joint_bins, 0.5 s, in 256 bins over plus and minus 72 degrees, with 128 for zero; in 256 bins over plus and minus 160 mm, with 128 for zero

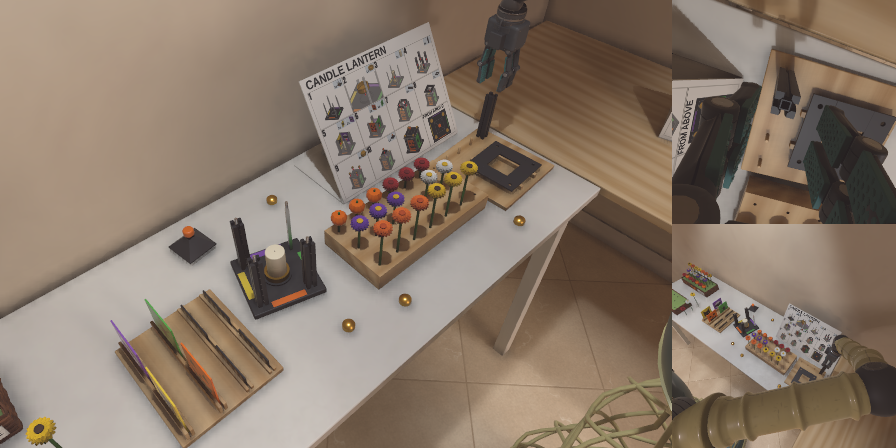R joints 125 54 12 92 117 44 -71, 692 -596 193, 0 1 -100, -99 12 0, 45. Torso joints 842. Base. Camera 273 531 878, 44 -53 -73, -78 -63 0

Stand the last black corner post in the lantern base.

128 129 128 127 128 129 126 103 128 128 128 128
